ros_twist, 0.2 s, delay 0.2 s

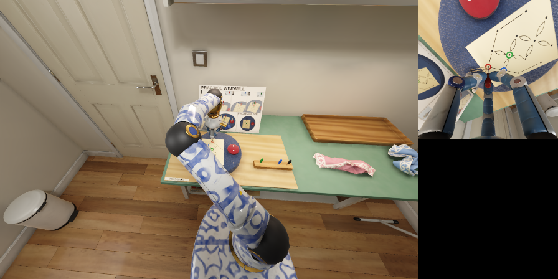R 565 129 922, 0 0 -100, -41 91 0, 8, tips 0 -12 146, 10 5 147, -11 6 146. Base. Head 0 50. Camera 17 151 1540, 64 0 -77, 0 -100 0

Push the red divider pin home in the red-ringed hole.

twist: {linear: {x: 0.000, y: 0.001, z: 0.008}, angular: {x: 0.00, y: 0.00, z: 0.00}}
gripper: {position: 0.000}
thumb: {thumb_x: 0.000, thumb_y: 0.000, thumb_z: 0.000}
index: {index_x: 0.000, index_y: 0.000, index_z: 0.000}
middle: {middle_x: 0.000, middle_y: 0.000, middle_z: 0.000}
cmd_vel: {linear: {x: 0.000, y: 0.000}, angular: {z: 0.00}}
head: {pan: 0.00, tilt: 0.00}
